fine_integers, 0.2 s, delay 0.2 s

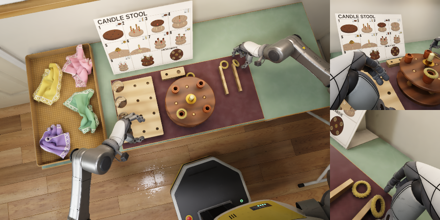R 733 -272 47, -13 21 -97, 98 20 -9, 39, tips 12 12 134, 16 88 136, 7 46 80, -11 43 72. L 530 282 192, -13 -60 -79, -98 20 0, 55, tips 13 -15 134, 26 -86 135, 7 -86 136, -11 -43 71. Base. Camera 423 217 1087, 17 -6 -98, -30 -95 0
73282,-27192,4686,-18470,-22362,-1158,3885,1228,1212,13396,1621,8789,13557,683,4643,8031,-1055,4332,7171,52959,28224,19216,16243,-19929,5573,5546,1268,-1465,13408,2579,-8638,13514,724,-8624,13559,-1069,-4332,7102,0,0,0

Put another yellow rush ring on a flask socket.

73060,-26870,3199,-18417,-22356,-1227,3955,1228,1115,13395,1621,8689,13557,683,4744,7981,-1056,4331,7112,52940,28236,19218,16238,-19927,5575,5540,1214,-1459,13405,2579,-8575,13514,723,-8580,13553,-1074,-4414,7061,4,3,-2
